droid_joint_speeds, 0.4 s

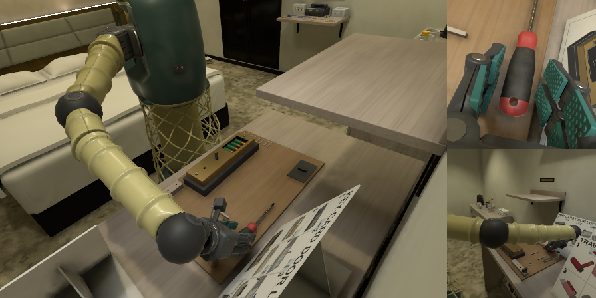R joints 85 23 81 44 -45 -84 -99, 957 -116 47, -26 59 -76, 92 40 0, 46. Torso joints 607. Base. Camera 1304 -264 620, -74 29 -61, 42 90 -9

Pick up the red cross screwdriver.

[-0.01, -0.01, 0.00, -0.02, 0.00, 0.00, -0.01, 0.59, 0.000, 0.000, 0.000, 0.000]
